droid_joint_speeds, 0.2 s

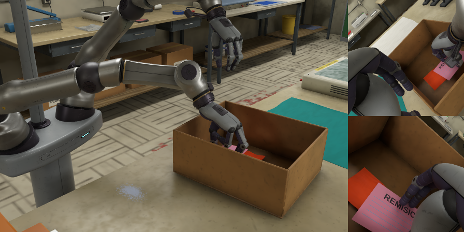R joints -27 75 32 -47 53 48, 760 19 63, 6 -1 -100, 99 -10 6, 50, tips 17 16 137, 25 78 137, 6 87 138, -11 28 72. L joints -12 38 47 -8 61 -18, 660 207 257, 4 -2 -100, -90 44 -5, 34, tips 17 -26 136, 25 -76 138, 5 -77 137, -11 -31 88. Camera 1109 -880 608, -46 78 -42, 86 51 0

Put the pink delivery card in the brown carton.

[0.04, 0.06, 0.08, -0.02, -0.11, 0.07, 0.66, 0.000, 0.000, 0.000, 0.000, 0.000, 0.000, 0.000, 0.000, 0.000, 0.000, 0.000, 0.000, 0.00, -0.01, 0.01, 0.00, 0.00, 0.00, 0.67, 0.000, 0.000, 0.000, 0.000, 0.000, 0.000, 0.000, 0.000, 0.000, 0.000, 0.000, 0.000]
